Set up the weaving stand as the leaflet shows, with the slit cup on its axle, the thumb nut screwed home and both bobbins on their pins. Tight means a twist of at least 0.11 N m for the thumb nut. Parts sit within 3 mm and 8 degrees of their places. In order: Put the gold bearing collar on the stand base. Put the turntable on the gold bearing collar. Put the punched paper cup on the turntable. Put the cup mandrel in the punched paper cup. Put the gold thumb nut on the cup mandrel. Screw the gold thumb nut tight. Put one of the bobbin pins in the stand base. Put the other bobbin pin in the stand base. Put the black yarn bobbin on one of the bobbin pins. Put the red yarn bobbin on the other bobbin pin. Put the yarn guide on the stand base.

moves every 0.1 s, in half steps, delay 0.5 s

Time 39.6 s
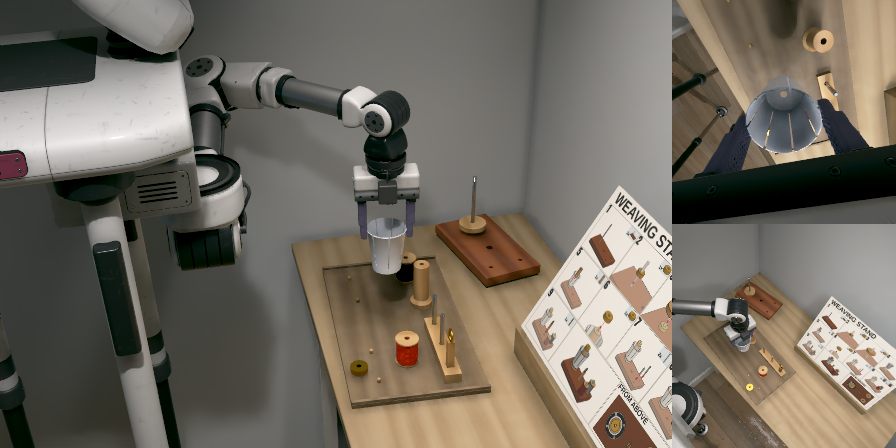C530 R515697588500600500600500506070e435642628

R549490578501484498500
R549490578500484500500
R549490578502484501500
R550488576502484499500
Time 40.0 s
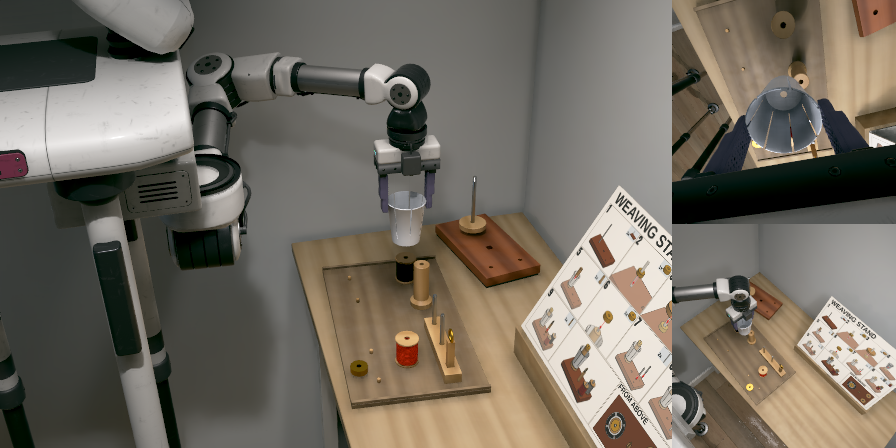C530 R525693603500600499598500518070e438641628

R547488577502484499500
R547488577500484500500
R549490578500484500500
R549494573502484499500
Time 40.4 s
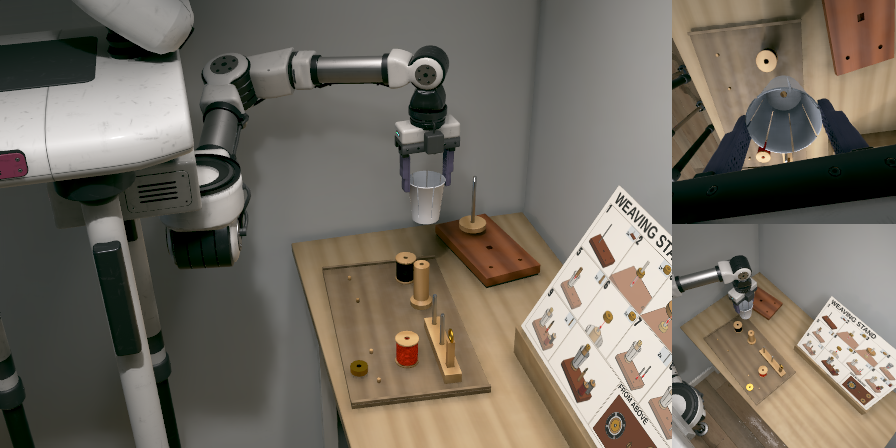C530 R535690619499600499596501529070e445641629

R545498570502486499500
R540502560
R533506553
R533508548
